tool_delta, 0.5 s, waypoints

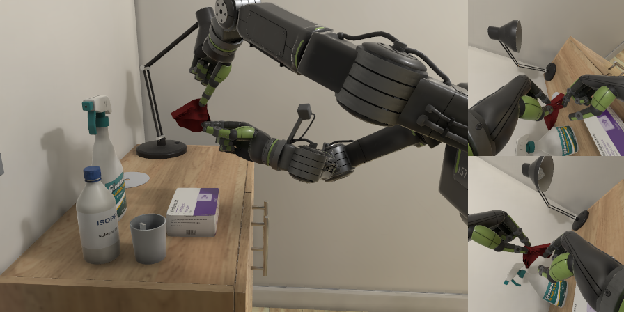R -55 209 824, -96 -22 -15, -15 -1 99, 9, tips 15 29 124, 15 64 126, 7 43 75, -10 40 67, -21 40 59. L -63 150 837, -42 90 7, 2 8 -100, 0, tips 14 -38 125, 16 -53 126, 6 -45 63, -10 -43 56, -22 -42 51. Camera 405, 0 32 95, 100 0 0

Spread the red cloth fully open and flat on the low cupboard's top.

R503504503500500500499t500500500i500500500m499500500r500500499l500500500 L500500500t502486496i503515494m500500500r500500500l500500500
